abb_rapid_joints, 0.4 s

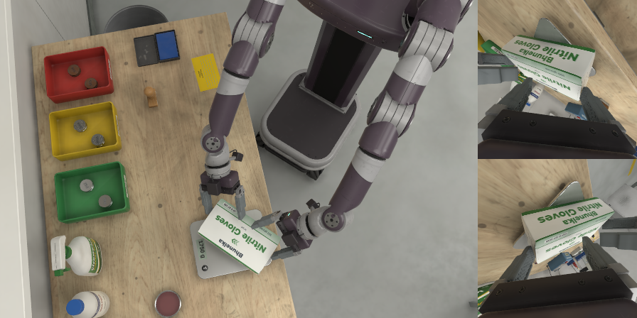R joints -8 87 14 27 72 26 -63, 719 -1 1001, 55 50 -67, -32 86 39, 94. L joints 7 86 18 22 68 39 -70, 723 140 1008, 56 -51 -65, 34 86 -39, 94. Torso joints 925. Camera 863 140 2199, -23 -15 -96, -55 84 0
T_ROB_R: MoveAbsJ [-8.1,87.3,13.8,27.3,71.9,26.3,-62.9], vmax, fine, tool0;
T_ROB_R: g_MoveTo 94.0;
T_ROB_L: MoveAbsJ [7.0,86.0,18.2,22.3,68.2,38.5,-69.8], vmax, fine, tool0;
T_ROB_L: g_MoveTo 94.0;
Set_torso [924.8];

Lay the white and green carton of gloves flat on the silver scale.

T_ROB_R: MoveAbsJ [-8.2,97.2,4.8,23.1,69.1,30.0,-58.9], vmax, fine, tool0;
T_ROB_L: MoveAbsJ [6.8,96.4,8.9,18.8,66.6,42.0,-66.0], vmax, fine, tool0;
Set_torso [923.7];
